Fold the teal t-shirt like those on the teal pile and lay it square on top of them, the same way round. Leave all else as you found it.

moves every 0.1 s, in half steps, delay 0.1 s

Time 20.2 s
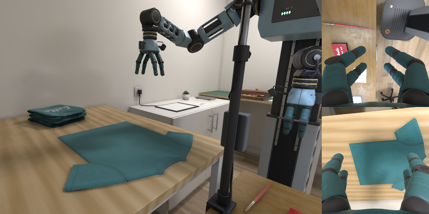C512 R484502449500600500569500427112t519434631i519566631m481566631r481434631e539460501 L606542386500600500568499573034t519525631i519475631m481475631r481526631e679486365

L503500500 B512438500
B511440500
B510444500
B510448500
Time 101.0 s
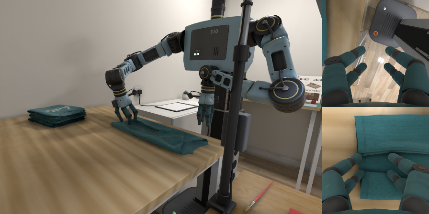C512 R461561462522595523573500432047t518468631i519531631m481532631r481468631e459490523 L553556446500600500545500589035t519526631i519474631m481475631r481525631e601516389

R508500506493500507500
R507502504488500511500
R507502504481500518500
R505504506475500523500
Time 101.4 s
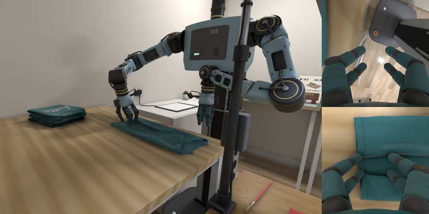C512 R462561463518597519573500432047t518468631i519531631m481532631r481468631e459490526 L553556446500600500545500589035t519526631i519474631m481475631r481525631e601515389

R507506507471500527500
R507506507469500529500
R507504504477500522500
hold
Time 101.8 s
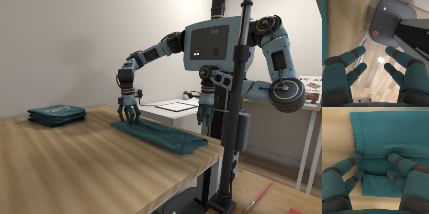C512 R462563464502600503573500432047t518468631i519531631m481532631r481468631e461487536 L553556446500600500545500589035t519526631i519474631m481475631r481525631e601515389

hold
hold
hold
R503498500
